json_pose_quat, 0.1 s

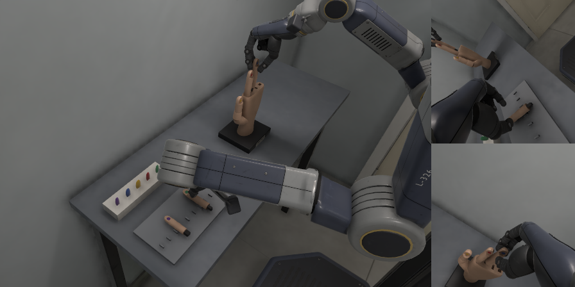R 459 -75 243, 9 4 -99, 100 -4 9, 7, tips 15 37 123, 24 59 125, 5 57 124, -10 41 58, -20 38 54. L 410 201 68, 26 0 -97, -1 100 0, 14, tips 15 -26 124, 16 -68 126, 7 -43 74, -10 -40 66, -22 -39 59. Base. Camera 153 576 650, 38 -61 -69, -80 -59 9
{"right": {"position": [0.459, -0.075, 0.243], "rotation": [0.018, 0.718, 0.694, 0.047], "gripper": 0.007, "thumb": [0.015, 0.037, 0.123], "index": [0.024, 0.059, 0.125], "middle": [0.005, 0.057, 0.124], "ring": [-0.010, 0.041, 0.058], "little": [-0.020, 0.038, 0.054]}, "left": {"position": [0.410, 0.201, 0.068], "rotation": [0.131, -0.003, 0.991, 0.000], "gripper": 0.014, "thumb": [0.015, -0.026, 0.124], "index": [0.016, -0.068, 0.126], "middle": [0.007, -0.043, 0.074], "ring": [-0.010, -0.040, 0.066], "little": [-0.022, -0.039, 0.059]}, "base": [0.000, 0.000, 0.000]}

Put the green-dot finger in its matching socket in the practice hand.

{"right": {"gripper": 0.000, "thumb": [0.018, 0.055, 0.116], "index": [0.022, 0.047, 0.121], "middle": [0.005, 0.050, 0.121], "ring": [-0.010, 0.041, 0.057], "little": [-0.019, 0.038, 0.054]}, "left": {"position": [0.410, 0.200, 0.069], "rotation": [0.131, -0.002, 0.991, 0.000], "thumb": [0.015, -0.025, 0.124], "index": [0.015, -0.067, 0.126], "middle": [0.007, -0.043, 0.073], "little": [-0.021, -0.039, 0.059]}}
